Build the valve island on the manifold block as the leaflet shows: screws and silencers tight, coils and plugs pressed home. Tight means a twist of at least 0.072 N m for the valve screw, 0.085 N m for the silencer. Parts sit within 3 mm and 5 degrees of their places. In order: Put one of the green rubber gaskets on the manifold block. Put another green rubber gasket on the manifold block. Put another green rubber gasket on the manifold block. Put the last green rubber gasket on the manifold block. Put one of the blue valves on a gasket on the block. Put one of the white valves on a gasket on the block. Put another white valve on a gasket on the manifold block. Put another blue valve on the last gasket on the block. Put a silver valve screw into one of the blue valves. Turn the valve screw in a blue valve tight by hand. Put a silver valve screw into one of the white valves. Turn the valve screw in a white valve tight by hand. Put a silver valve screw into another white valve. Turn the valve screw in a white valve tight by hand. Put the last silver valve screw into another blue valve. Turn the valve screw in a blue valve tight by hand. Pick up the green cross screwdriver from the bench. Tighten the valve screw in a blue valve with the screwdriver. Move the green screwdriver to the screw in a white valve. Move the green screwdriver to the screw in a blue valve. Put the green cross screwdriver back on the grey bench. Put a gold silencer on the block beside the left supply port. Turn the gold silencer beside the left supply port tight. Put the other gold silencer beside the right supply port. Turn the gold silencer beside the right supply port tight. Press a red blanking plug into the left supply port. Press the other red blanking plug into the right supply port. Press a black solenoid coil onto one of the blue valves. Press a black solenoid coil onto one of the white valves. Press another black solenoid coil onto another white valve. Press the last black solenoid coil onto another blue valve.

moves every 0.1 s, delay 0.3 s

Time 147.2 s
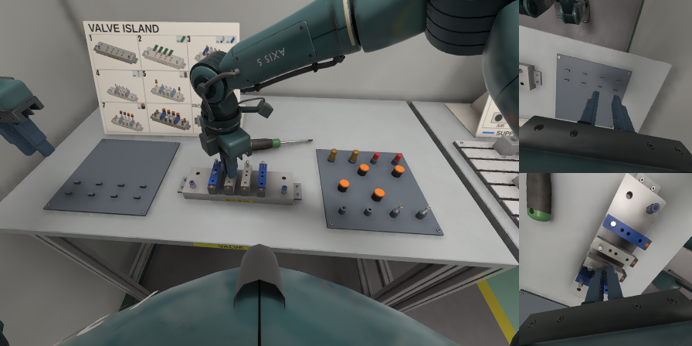C548 R486593335501600500553500415008e545506306 L399572327500600500400500507024e370532258 E500548

R499500501500511500500
hold
hold
R499500501500477500510
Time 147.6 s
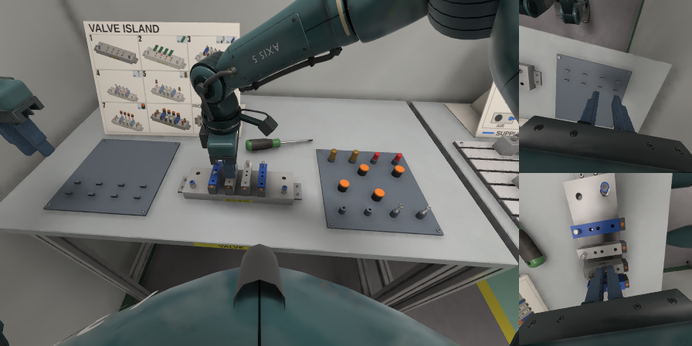C548 R486593335501600500499500400008e542503303 L399572327500600500400500507024e370532258 E500548

R499500501500455501507
R499500501500447501500
R500501500500446500500
R500500500500447500500e506509506
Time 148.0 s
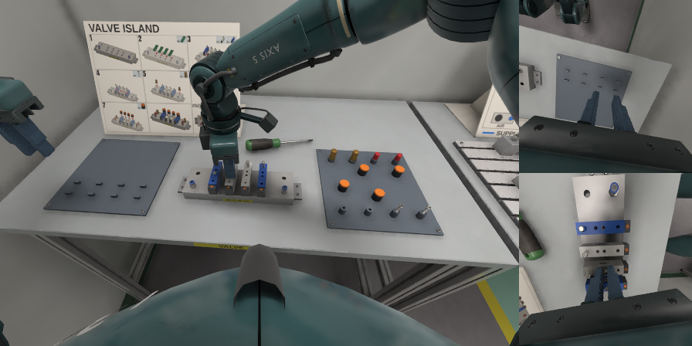C548 R486593335501600500520500402013e543503303 L399572326500600500400500507024e370532258 E500548

R500500500500447500500
R500500500500447500500
R500500500499447500500
R500500500499447500500
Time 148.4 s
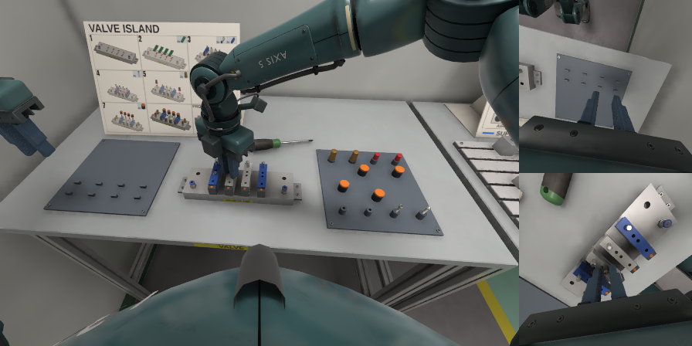C548 R486594335501600501585500447015e547508306 L399572327500600500400500507024e370532258 E500548

R500500500500447501500
R500500500500448501500
R500500500500448500500
R500500500500447500500e503507502
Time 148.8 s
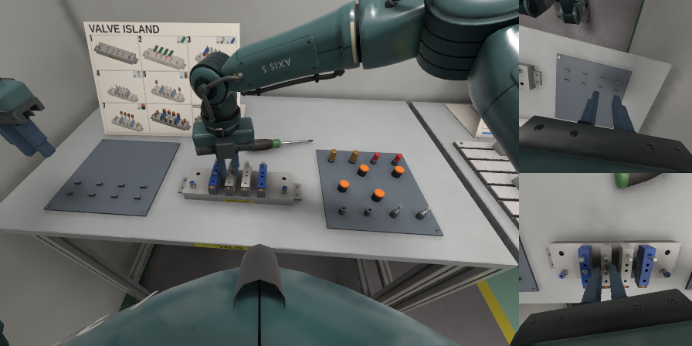C548 R486594335501600500597499525015e550513309 L399573326500600500400500507024e370532258 E500548

R500500500500447500500
R500500500500447500500
R500500500499447501500
R500500500499447501500
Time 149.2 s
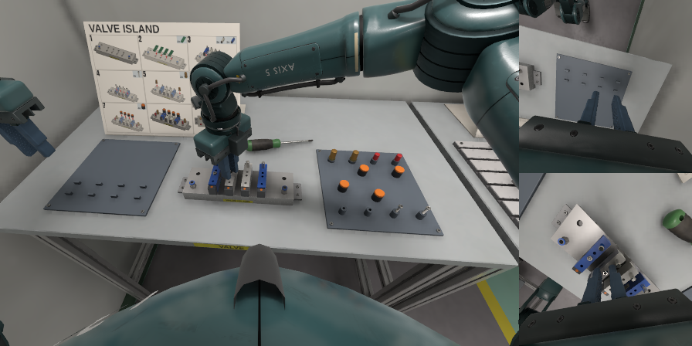C548 R486594335501600501550499586015e552517310 L399572326500600500400500507024e370532258 E500548

R500500500500447500500e502505501
R500500499500447500500
R499500500500447500500
R500500500500447501500
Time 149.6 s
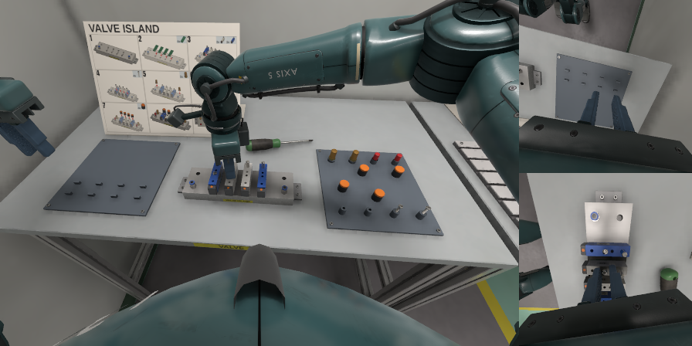C548 R486594335500600500473500596015e554521311 L399572326500600500400500507024e370532258 E500548

R500500500500447500500
R500500500500447500500
R500501500500448500500e500504501
R500500500499447500500
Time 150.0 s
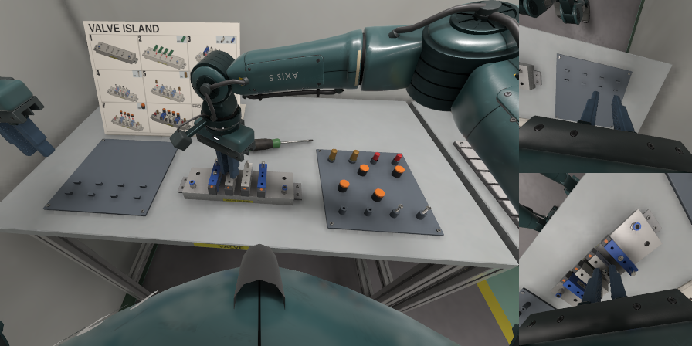C548 R486593335500600501412500547015e555524312 L399572326500600500400500507024e370532258 E500548

R500500500499447500500
R500500500500447501500
R500500500500451501500
R500500500500469500500
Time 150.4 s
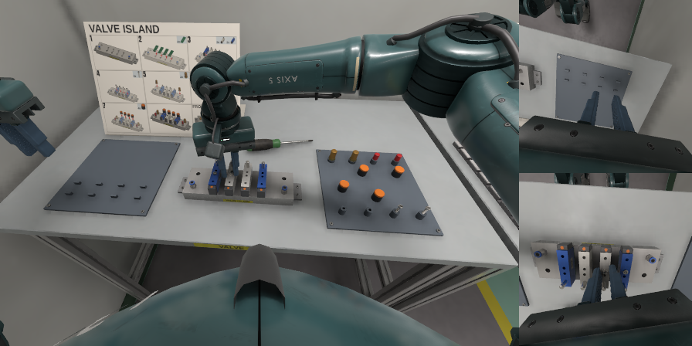C548 R486594335501600500405501469015e555526312 L399572327500600500400500507024e370532258 E500548

hold
hold
R500500500500500500485
hold
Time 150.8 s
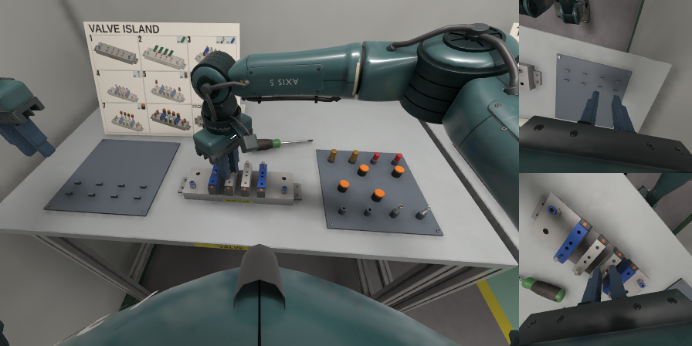C548 R486594335501600500437500423015e556529313 L399573326500600500400500507024e370532258 E500548

R501500500
hold
R501500500500504500500
R501500500500523500500e500493499
